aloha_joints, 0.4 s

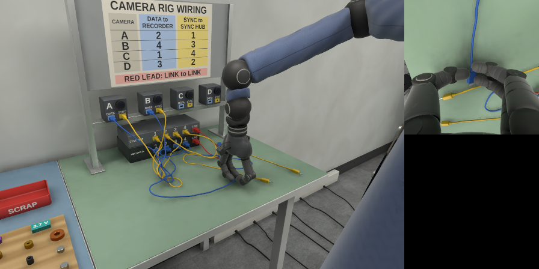R joints 95 36 -116 113 -71 -7 162, 661 -187 808, 1 -6 -100, 100 8 1, 5, tips 0 -15 158, 15 9 161, -15 16 161. Torso joints 706. Base. Camera 63 336 1296, 78 -50 -38, -53 -85 2
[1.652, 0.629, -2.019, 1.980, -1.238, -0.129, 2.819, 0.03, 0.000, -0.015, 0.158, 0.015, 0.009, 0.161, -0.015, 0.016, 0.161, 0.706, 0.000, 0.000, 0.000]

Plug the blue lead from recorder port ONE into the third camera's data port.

[1.646, 0.626, -2.022, 1.976, -1.234, -0.129, 2.814, 0.18, 0.000, -0.026, 0.159, 0.015, 0.023, 0.159, -0.015, 0.025, 0.159, 0.706, 0.000, 0.000, 0.000]
